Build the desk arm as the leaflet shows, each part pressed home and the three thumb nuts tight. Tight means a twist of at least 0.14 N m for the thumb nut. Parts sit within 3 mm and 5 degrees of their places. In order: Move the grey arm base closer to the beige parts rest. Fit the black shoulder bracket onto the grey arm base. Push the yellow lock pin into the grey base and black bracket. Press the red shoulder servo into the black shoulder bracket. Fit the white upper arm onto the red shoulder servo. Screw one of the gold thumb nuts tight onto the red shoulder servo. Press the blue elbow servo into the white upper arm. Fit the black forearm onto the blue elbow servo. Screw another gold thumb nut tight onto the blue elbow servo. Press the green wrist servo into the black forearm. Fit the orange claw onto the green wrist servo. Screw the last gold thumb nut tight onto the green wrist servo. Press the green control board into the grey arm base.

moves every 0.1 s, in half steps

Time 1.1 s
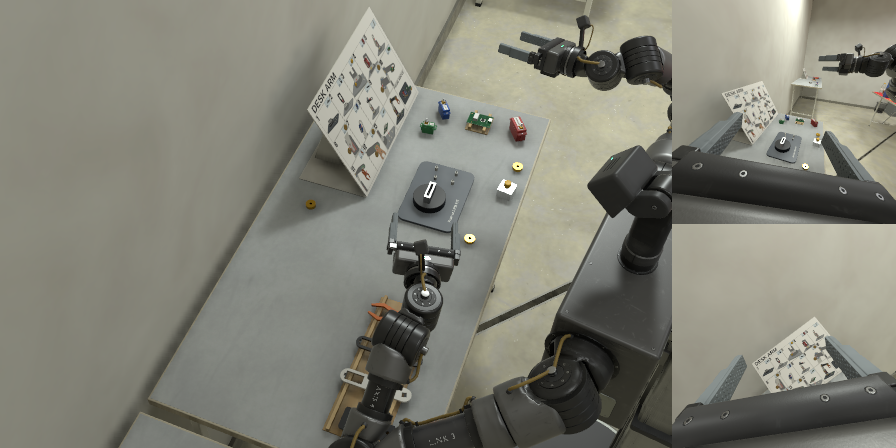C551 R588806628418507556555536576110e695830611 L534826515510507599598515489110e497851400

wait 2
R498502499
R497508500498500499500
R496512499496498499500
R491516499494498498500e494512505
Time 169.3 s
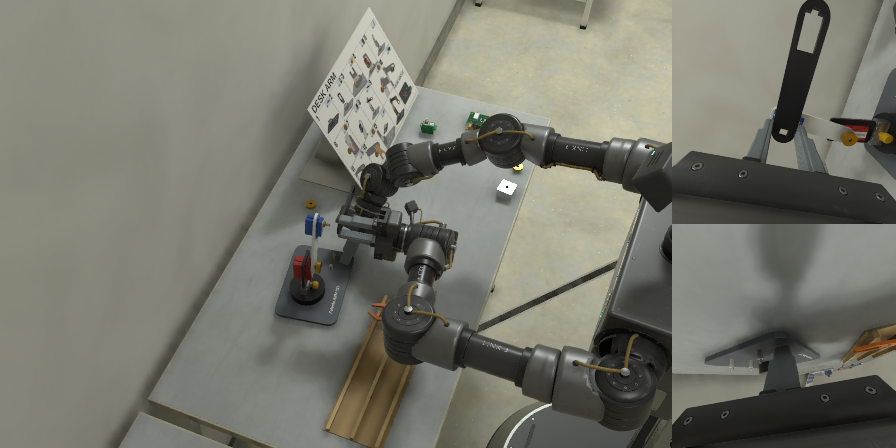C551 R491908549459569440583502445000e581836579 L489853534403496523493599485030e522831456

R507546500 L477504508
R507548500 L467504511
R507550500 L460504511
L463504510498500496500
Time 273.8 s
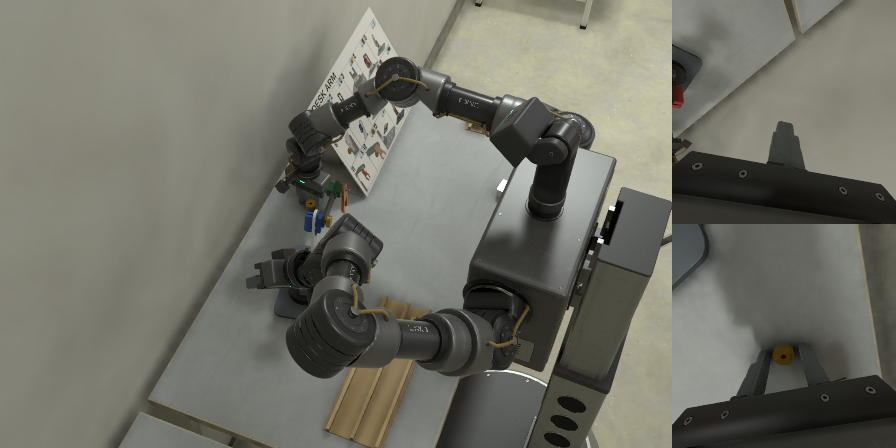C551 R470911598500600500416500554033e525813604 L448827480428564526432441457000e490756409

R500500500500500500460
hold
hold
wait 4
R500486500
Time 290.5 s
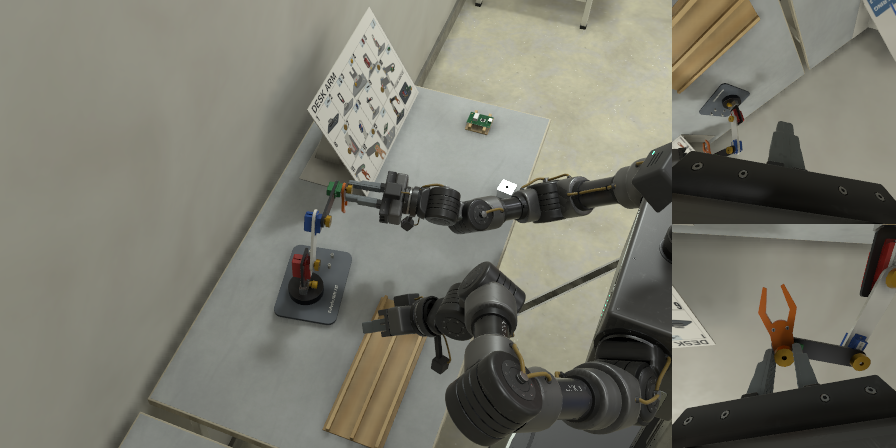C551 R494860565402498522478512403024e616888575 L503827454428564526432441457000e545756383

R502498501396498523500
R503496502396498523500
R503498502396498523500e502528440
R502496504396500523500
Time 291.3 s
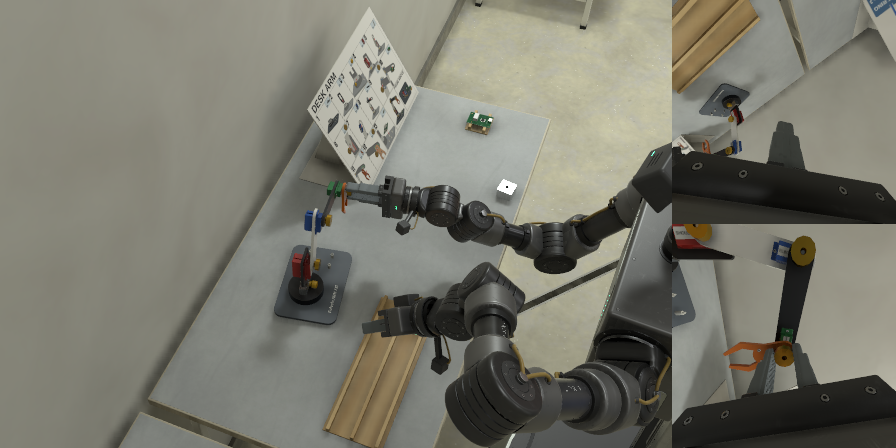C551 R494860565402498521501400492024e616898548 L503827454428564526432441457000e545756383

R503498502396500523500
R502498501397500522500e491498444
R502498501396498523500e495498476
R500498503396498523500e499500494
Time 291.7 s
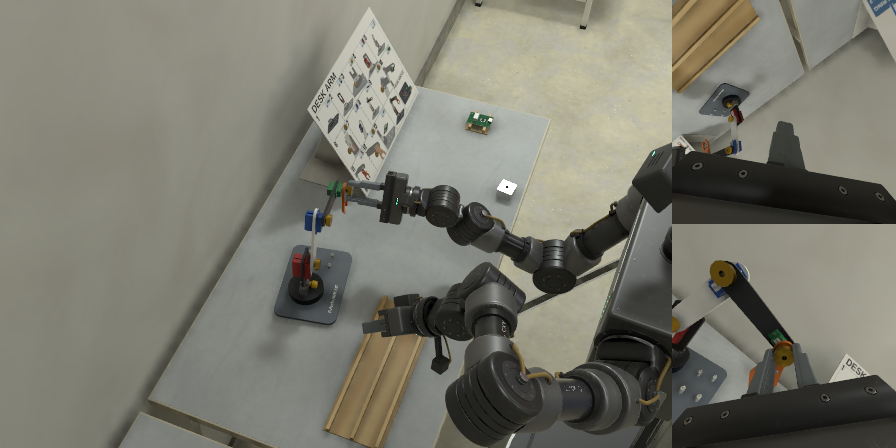C551 R494859565402497522515419557024e614898537 L503827454428564526432441457000e545756383

R500500503397498522500e500500497
R502500501397498522500e500498497
R500500500418498517500e498498493
R500500500460498508500
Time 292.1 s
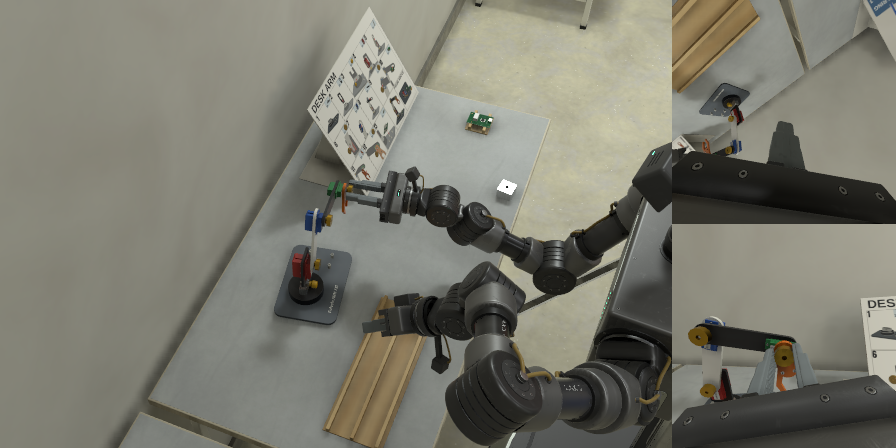C551 R494859566403497522522490597024e614898536 L503827454428564526432441457000e545756383

hold
hold
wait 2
R500500497
hold
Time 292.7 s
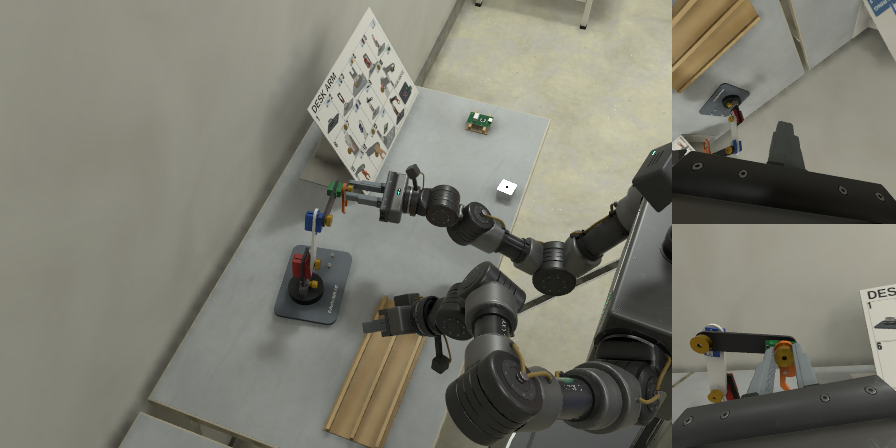C551 R494859566402497522522494597024e614898536 L503827454428564526432441457000e545756383

hold
hold
R500502497500500500510
hold
hold
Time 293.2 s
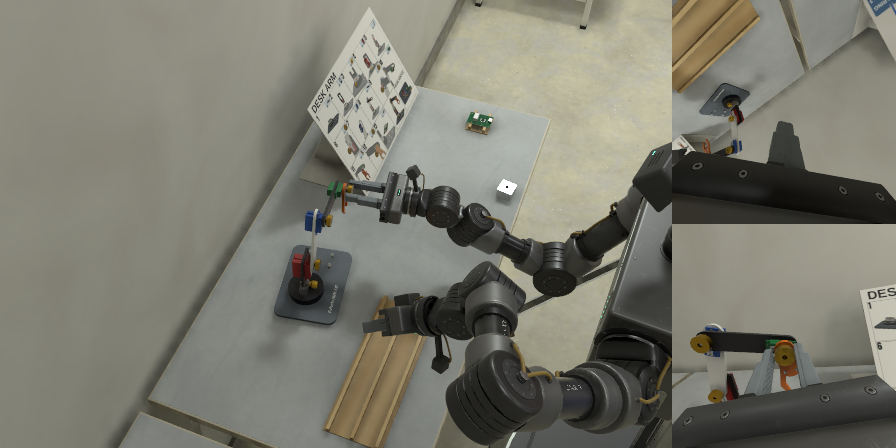C551 R494859565403497522522494597034e614898535 L503827454428564526432441457000e545756383

R500500500
hold
hold
R500500500524502495500
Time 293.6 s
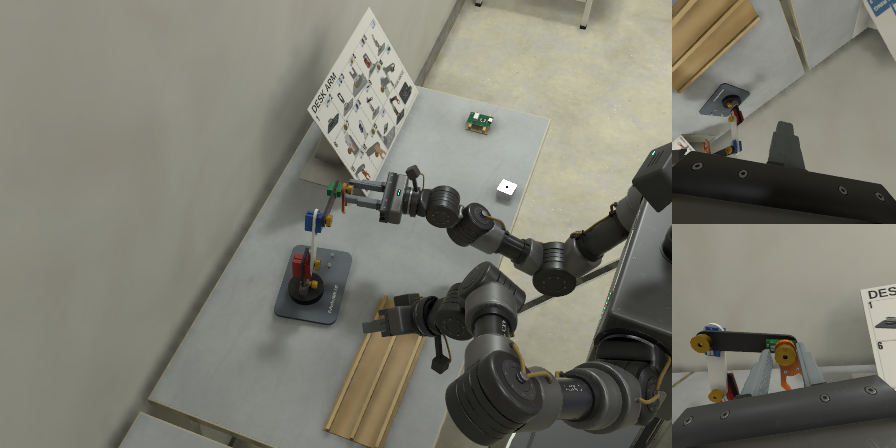C551 R494859565403497522522492597034e614898535 L503827454428564526432441457000e545756383

R500500500565504486500e505502544
R500500500591504480500
R500500500601502477500
R500498500601502477500e507490572
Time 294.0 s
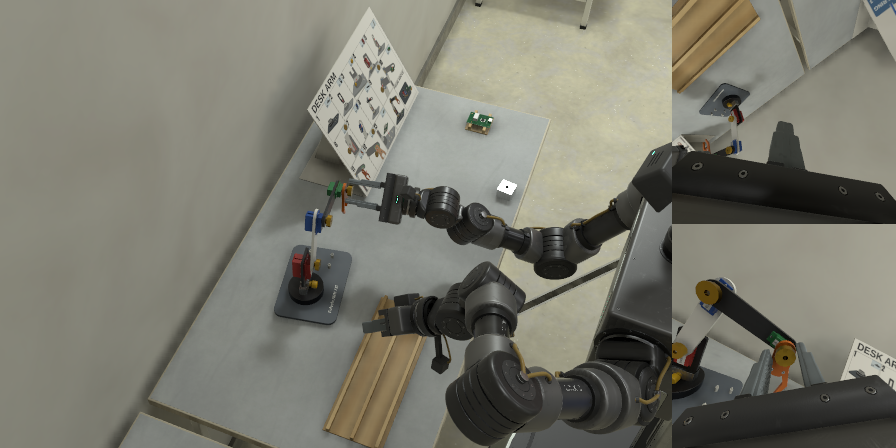C551 R494859565403497523519436575034e615898547 L503827454428564526432441457000e545756383

R500500500598504478500
R500500500600504479500e504484570
R500500500601502477500
R499498502601502477500
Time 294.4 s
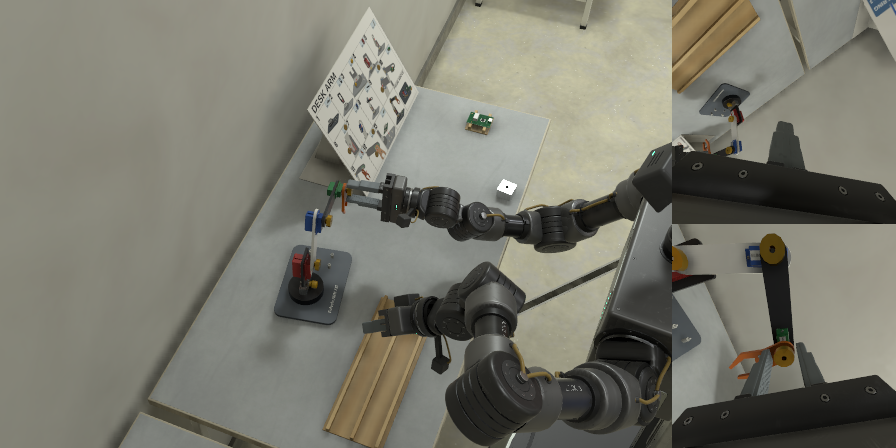C551 R494859565403497523503400500034e616895562 L503827454428564526432441457000e545756383

R500498500600502479500e497472562
R500500500603502478500
R500500500601502477500
R500500500598504478500e492464551
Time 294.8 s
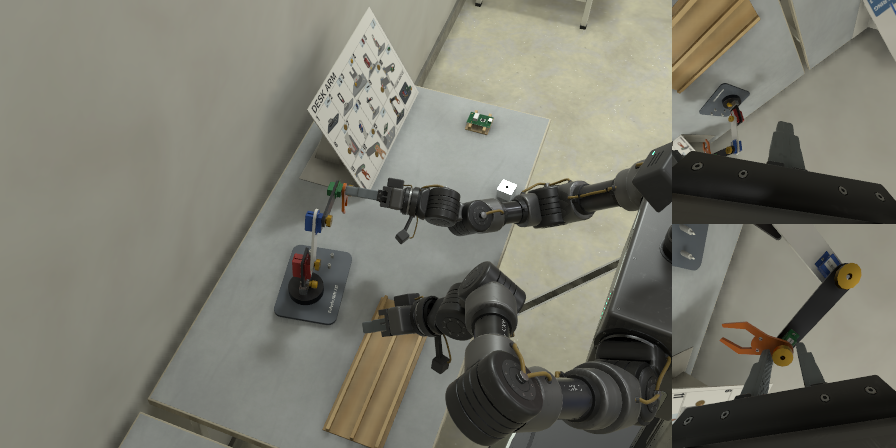C551 R494859565403497522488422438034e616889574 L503827454428564526432441457000e545756383

R501500498600504479500
R500500500601502477500
R500498500601502477500e488458543
R500498500600502479500
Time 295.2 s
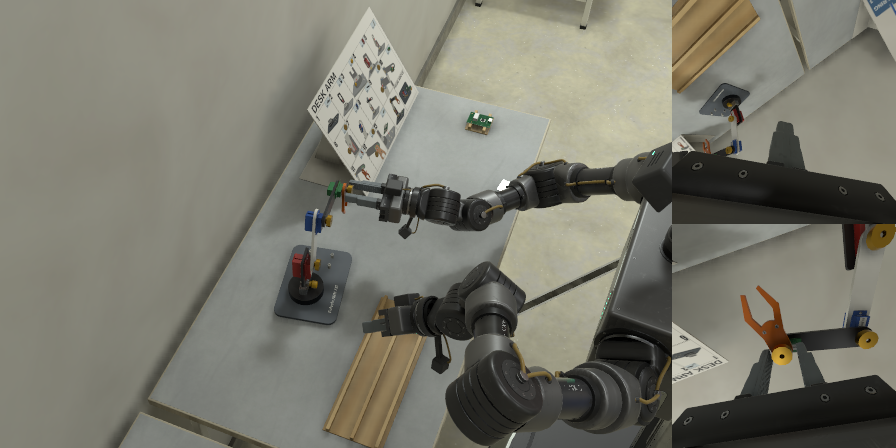C551 R494859565403497522478500402034e614880584 L503827454428564526432441457000e545756383

R500500500600502479500e486454537
R500500497598504478500
R500498500601504477500
R500500500601502477500e483450530
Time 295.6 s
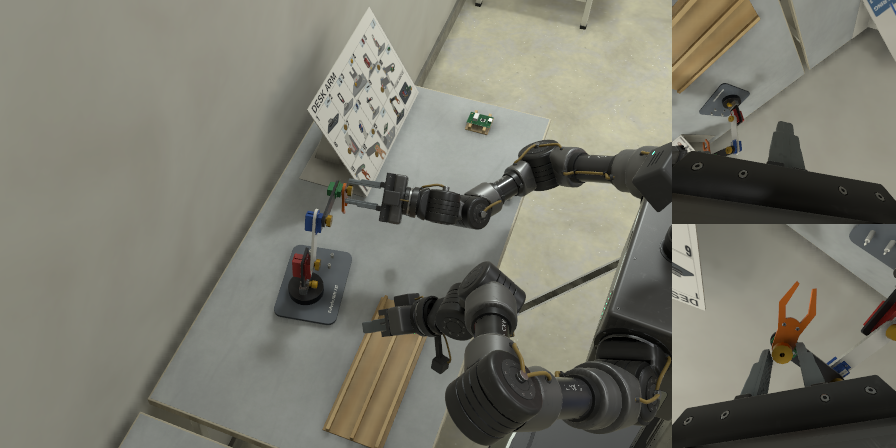C551 R494859565403497522481563425034e611870591 L503827454428564526432441457000e545756383

R500500500600502479500
R500500500600502479500
R500500500601504477500e481448519
R500498500577502482466
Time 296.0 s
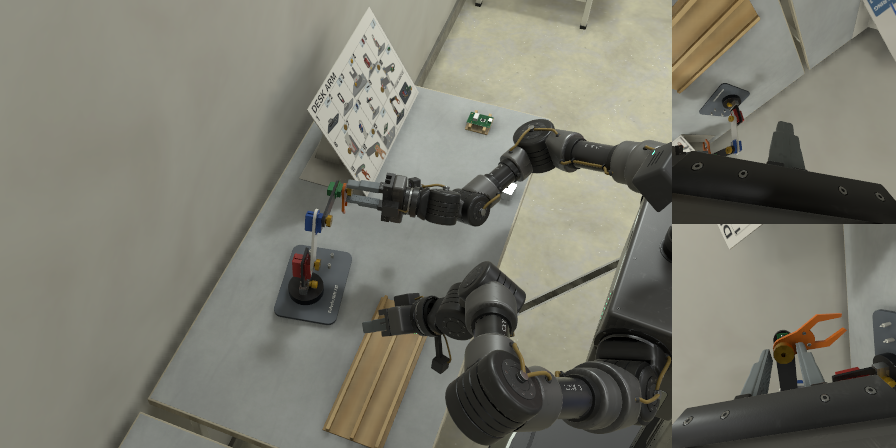C551 R494859565402497522497600498034e607859597 L503827454428564526432441457000e545756383

R500498500538502493500
hold
hold
hold
hold
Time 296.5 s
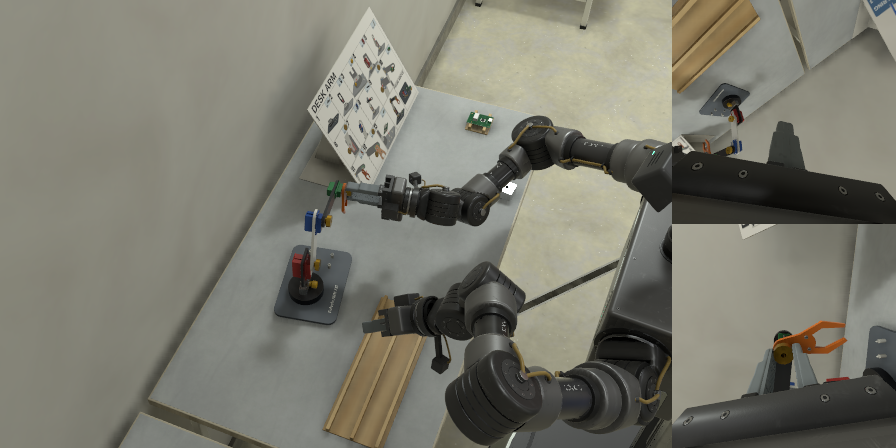C551 R494859565403497522499600507024e606857597 L503827454428564526432441457000e545756383

R500500500476498505500
R500500500436498513500
R500500500409498520500e516544485
R500500500400498521500
